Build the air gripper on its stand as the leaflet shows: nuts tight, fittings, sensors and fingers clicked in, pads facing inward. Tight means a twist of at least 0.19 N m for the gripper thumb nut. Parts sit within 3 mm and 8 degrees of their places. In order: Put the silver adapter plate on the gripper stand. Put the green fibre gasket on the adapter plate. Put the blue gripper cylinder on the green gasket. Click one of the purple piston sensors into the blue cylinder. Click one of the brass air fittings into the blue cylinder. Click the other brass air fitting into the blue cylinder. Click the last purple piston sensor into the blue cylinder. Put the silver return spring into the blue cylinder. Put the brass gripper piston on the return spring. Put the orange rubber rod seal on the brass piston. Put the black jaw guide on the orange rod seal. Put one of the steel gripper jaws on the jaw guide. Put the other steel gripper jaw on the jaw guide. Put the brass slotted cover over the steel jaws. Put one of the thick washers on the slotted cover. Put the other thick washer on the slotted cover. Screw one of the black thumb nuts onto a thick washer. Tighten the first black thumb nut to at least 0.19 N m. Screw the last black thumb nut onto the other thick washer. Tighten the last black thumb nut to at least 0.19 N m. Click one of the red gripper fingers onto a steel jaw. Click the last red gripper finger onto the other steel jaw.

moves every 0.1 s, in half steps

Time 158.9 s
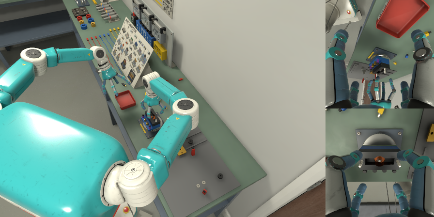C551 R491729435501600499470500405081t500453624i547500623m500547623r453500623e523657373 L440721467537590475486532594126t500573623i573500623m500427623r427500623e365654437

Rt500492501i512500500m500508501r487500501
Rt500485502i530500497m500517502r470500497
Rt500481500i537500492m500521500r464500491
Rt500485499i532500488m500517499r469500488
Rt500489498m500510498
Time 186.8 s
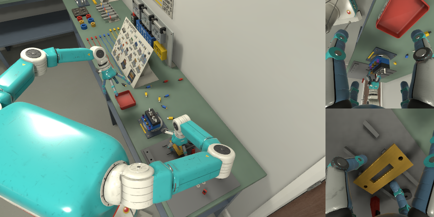C551 R525759398499600500589500546059t500464623i596500608m500536623r404500609e551675337 L440721467537590475486532594126t500573623i573500623m500427623r427500623e365654437

Rt500507499i497500502m500489498r501500501
Rt500505500i501500500m500495500r500500499
Rt500504500
Rm500501501r499500499
Rt500505498i498500502m500491497r499500499
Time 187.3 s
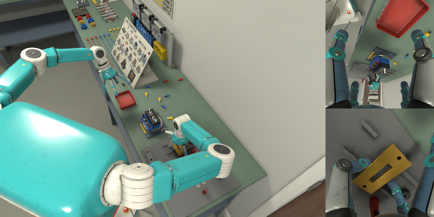C551 R525759398499600500589500546047t500470623i597500608m500530623r406500611e551675337 L440721467537590475486532594126t500573623i573500623m500427623r427500623e365654437

R500498500t500511496i495500504m500482493r501500501
Rt500515494i495500504m500477490r504500503
Ri495500504m500479491r506500504
R498490499t500516494i495500504m500478491r506500504
R498480499i495500504r506500504
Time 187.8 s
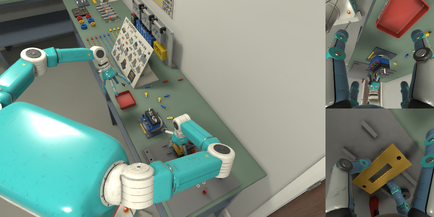C551 R525758398499600500589501546043t500471622i589500614m500527622r413500616e551675337 L440721467537590475486532594126t500573623i573500623m500427623r427500623e365654437

R500458500i494500504r506500504
R500438500i494500504r506500503
R498418504i494500504r506500503
R491408509i494500503r505500503
R478416525i495500503r505500503
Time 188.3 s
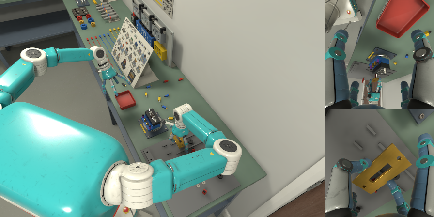C551 R524740400499600501589500546043t500472622i581500620m500528622r421500620e554666337 L440721467537590475486532594126t500573623i573500623m500427623r427500623e365654437

R460430541
R437452562t500515495i496500502r502500501e465486568
R420470576i498500501
R411480587
R409482591
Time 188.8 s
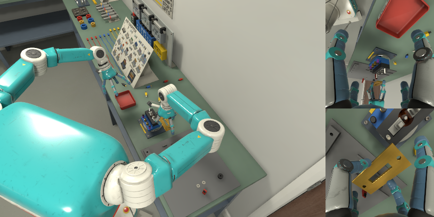C551 R505731421499600500589501546043t500472623i578500621m500527622r424500622e543664355 L440721467537590475486532594126t500573623i573500623m500427623r427500623e365654437

R416488581
R425494565502500501500
R447502544
R470504528
R488504512
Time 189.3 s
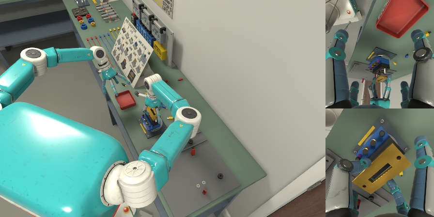C551 R491731435499600500589501546043t500472623i578500621m500527622r424500622e525666370 L440721467537590475486531594126t500573623i573500623m500427623r427500623e365654437

R497502501
hold
R499498497
hold
hold
R500498500502500501500
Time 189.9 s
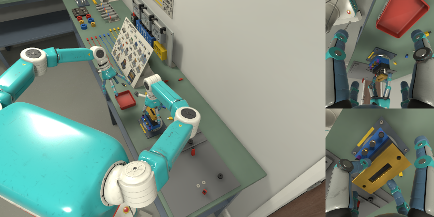C551 R491732435499600500589501546043t500472623i578500621m500527622r424500622e524667371 L440721467537590475486532594126t500573623i573500623m500427623r427500623e365654437

R500500500504498502500
R500504500
R499508497
R499512497
R499510497e497498503
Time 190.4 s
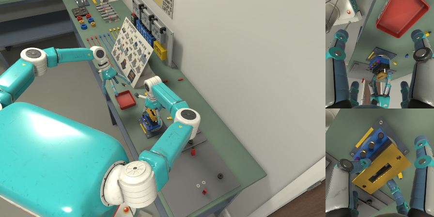C551 R491735435498600502589501546043t500472623i578500621m500527622r424500622e524668370 L440721467537590475486532594126t500573623i573500623m500427623r427500623e365654437

R498504499e497498501
Re497500501
hold
hold
R499504497
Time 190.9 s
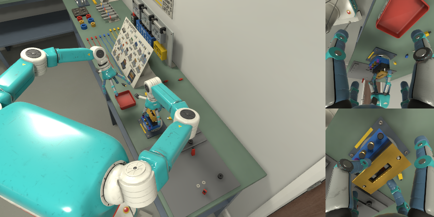C551 R491736435498600502589501546043t500472623i578500621m500527622r424500622e523668370 L440721467537590475486532594126t500573623i573500623m500427623r427500623e365654437

R499510497
R499512497
R501510498
R501508498
R499502497
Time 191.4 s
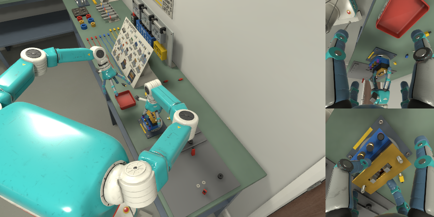C551 R491740435498600502589501546043t500471623i578500621m500527622r424500622e523670370 L440721467537590475486532594126t500573623i573500623m500427623r427500623e365654437

hold
Rt500515494i499500500m500479491
R500510496t500493503i519500487m500510504r480500487
Rt500485506i517500489m500518508r482500488
R501502498t500481507i514500490r484500489
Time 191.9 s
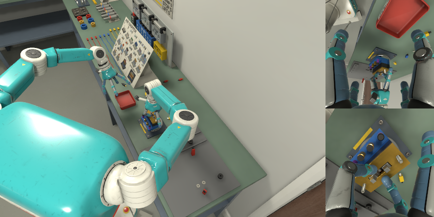C551 R491739435498600502589501546021t500483619i590500614m500516619r410500614e523670370 L440721467537590475486531594126t500573623i573500623m500427623r427500623e365654437

Rt500481506i506500495m500514505r496500496
Rt500478504m500520504r497500497
R500508496t500472504i500500499m500498499
R500506496t500498500i497500503m500477487r499500499
R502500496t500526490i495500504m500463473r501500501
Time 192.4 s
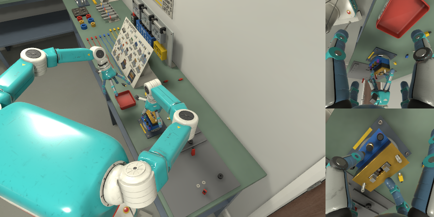C551 R491739435499600502589500546048t500456625i594500610m500518618r409500613e523670370 L440721467537590475486532594126t500573623i573500623m500427623r427500623e365654437

R500486496498500499500t500531489i495500504m500470478r503500502
R500474496497500497500t500498501i502500498m500530513r493500494
R502480496i504500496r493500494
hold
Ri503500497
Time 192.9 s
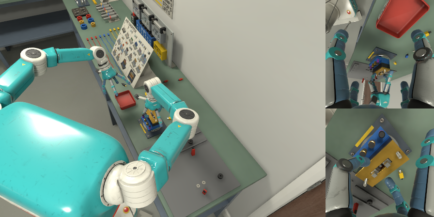C551 R491736435500600501589500546046t500468623i591500613m500527622r404500609e523668371 L440721467537590475486532594126t500573623i573500623m500427623r427500623e365654437

hold
hold
Rt500482499i506500495m500496500
R498498499t500490499m500488500
R498500499t500503499
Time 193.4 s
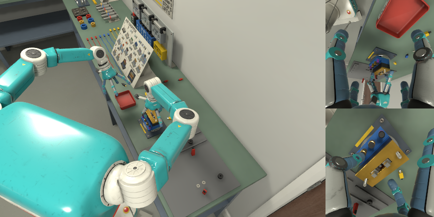C551 R491736435500600501589500546061t500455623i593500611m500529623r404500608e523668371 L440721467537590475486532594126t500573623i573500623m500427623r427500623e365654437

Rt500512500m500489500
R499498497t500512500m500495500
Rt500512500m500496500
Rt500512500
Rt500512500m500498500
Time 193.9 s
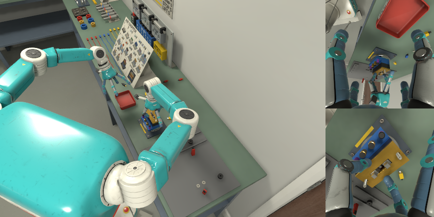C551 R491737435500600501589500546032t500474623i596500609m500519623r404500608e523668371 L440721467537590475486532594126t500573623i573500623m500427623r427500623e365654437

Rt500503499m500493498
Rt500512494i498500502m500478489r502500502
Rt500503499i500500499m500496498r501500500
R501504498t500511496i498500501m500489494r502500502
R501508498t500496503i501500499m500512505r499500499
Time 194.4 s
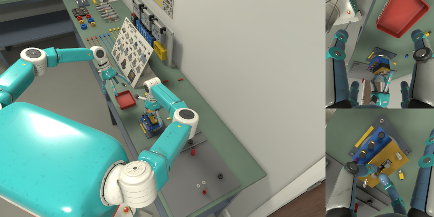C551 R491737435500600501589500546008t500486620i594500611m500507618r406500611e523669371 L440721467537590475486532594126t500573623i573500623m500427623r427500623e365654437

R502508496t500497503i502500498m500511505r497500497
R503502497i502500498r497500497
R498502499i503500497
R493504501t500498501i502500498m500503501r498500498
R495502502i502500498m500503501
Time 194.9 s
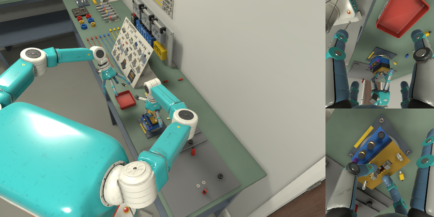C551 R491738435500600501589500546018t500484622i592500612m500516622r406500610e522669371 L440721467537590476486531594126t500573623i573500623m500427623r427500623e365654437

R501502503t500497501
R502502496t500496502i502500498m500504502
R498502490
R497502492i504500497
R498498499
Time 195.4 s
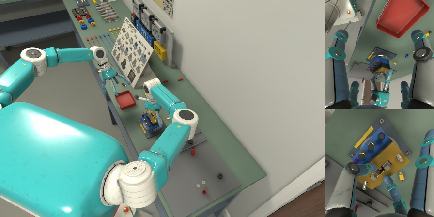C551 R491738435500600501589500546022t500483623i590500614m500517623r406500611e522669371 L440721467537590475486532594126t500573623i573500623m500427623r427500623e365654437

R500488500m500503501
R499476497t500497501i503500497
R499460497t500501500i503500497m500499500
R500456500i503500497
R498470499t500502499m500498499
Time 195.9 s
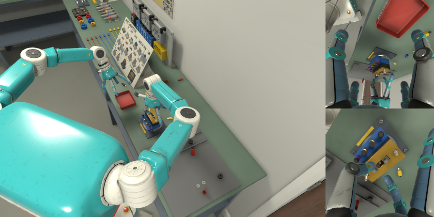C551 R491731435500600501589500546024t500481624i593500611m500519624r406500611e524666371 L440721467537590475486532594126t500573623i573500623m500427623r427500623e365654437

hold
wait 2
Rr497500497
Rt500492503m500508503
Rt500474506m500526506
Rt500459503m500543503
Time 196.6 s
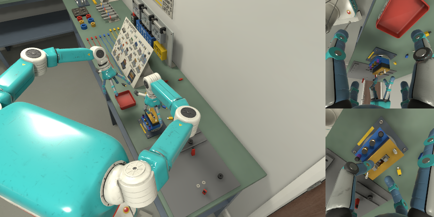C551 R491730435500600501589500546041t500472627i593500611m500526626r406500611e524665371 L440721467537590475486532594126t500573623i573500623m500427623r427500623e365654437

Rt500456497m500545497
Rt500470494m500532494
hold
hold
hold
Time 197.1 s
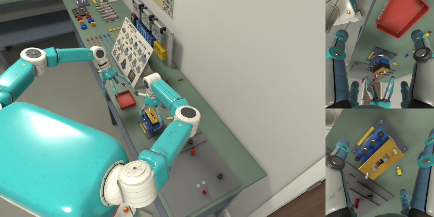C551 R491730435500600501589500546126t500428623i594500611m500571623r406500611e524665371 L440721467537590475486532594126t500573623i573500623m500427623r427500623e365654437

Rt500499500
hold
R502496496t500505500m500496500r498500498
R508498488500498500500t500513500m500488500
R517502472500494500500t500512500m500488500
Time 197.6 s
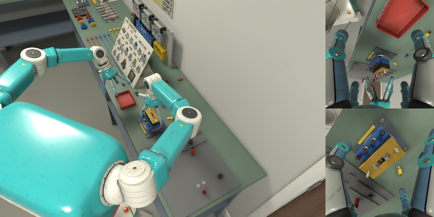C551 R492730434500600501588500548114t500436623i594500611m500564624r407500611e525665370 L440721467537590475486532594126t500573623i573500623m500427623r427500623e365654437

R532504448500486500500t500510500m500489500
R548504427500480500500t500506500m500489500e571494448
R563504408498474499500t500505500m500489500
R569504395498470499500t500505500m500489500
R571500389500470500500t500506500m500489498
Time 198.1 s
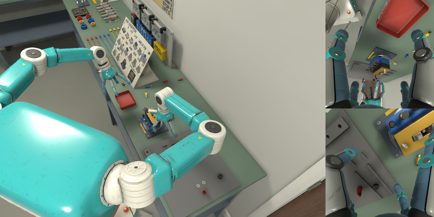C551 R507732411500600500575499566088t500447623i594500611m500548623r407500611e544664354 L440721467537590475486532594126t500573623i573500623m500427623r427500623e365654437

R571494389499470502500t500507500m500488495
R570496391497470501500t500508499m500488491
R568500392498470499500t500508499m500487490
R566502391500470500500t500508497m500489493e543462394
R565504389500470500500t500509494m500489496
